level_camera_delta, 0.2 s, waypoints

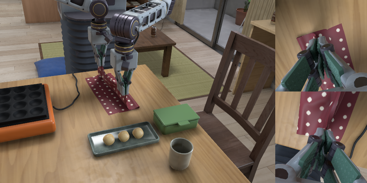R -139 498 1017, -1 100 0, -92 -1 -40, 2. L -27 495 795, 0 100 0, -92 0 -40, 2. Camera 589, 3 54 84, 100 -5 0

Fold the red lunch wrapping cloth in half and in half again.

R523476509500498500503 L527475511501498500498
